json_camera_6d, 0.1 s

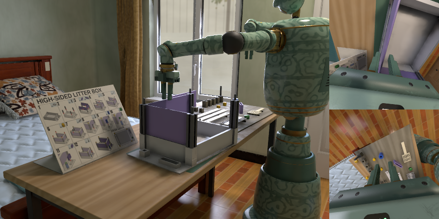R 576 -357 2056, 0 97 23, 64 18 -75, 24. L 10 -57 1378, -1 97 23, 76 16 -63, 24. Base. Camera 1265, 0 -97 -23
{"right": {"position": [0.576, -0.357, 2.056], "rotation": [0.769, -0.144, 0.623, 0.639, 0.180, -0.748], "gripper": 0.024}, "left": {"position": [0.010, -0.057, 1.378], "rotation": [0.653, -0.172, 0.738, 0.757, 0.156, -0.634], "gripper": 0.024}, "base": [0.000, 0.000, 0.000]}

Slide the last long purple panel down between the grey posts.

{"right": {"position": [0.576, -0.357, 2.056], "rotation": [0.769, -0.144, 0.623, 0.639, 0.179, -0.748], "gripper": 0.024}, "left": {"position": [0.013, -0.097, 1.373], "rotation": [0.653, -0.172, 0.738, 0.757, 0.153, -0.635], "gripper": 0.024}, "base": [0.000, 0.000, 0.000]}
